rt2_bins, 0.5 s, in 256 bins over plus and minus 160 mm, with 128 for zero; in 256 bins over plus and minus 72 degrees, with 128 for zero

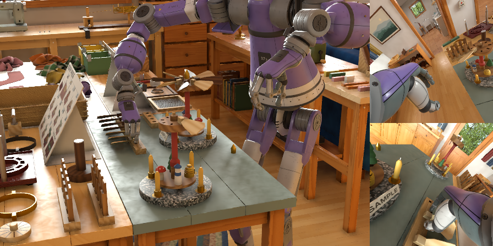R 384 -329 40, 0 0 -100, 53 85 0, 15, tips 15 26 125, 15 68 125, 7 44 74, -10 40 66. L 517 324 327, 1 -2 -100, -94 34 -2, 44, tips 15 -17 124, 23 -76 125, 7 -76 125, -10 -40 66. Base. Camera 1581 1000 701, -70 -63 -32, -67 75 -2

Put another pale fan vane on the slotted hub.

0 128 128 128 128 128 128 253 129 138 126 129 120 127 128 128 128 128 128 127 128 128 128 128 128 128 138 128 128 128 128 128 128 128 128 128 128 128 128 128 128 128
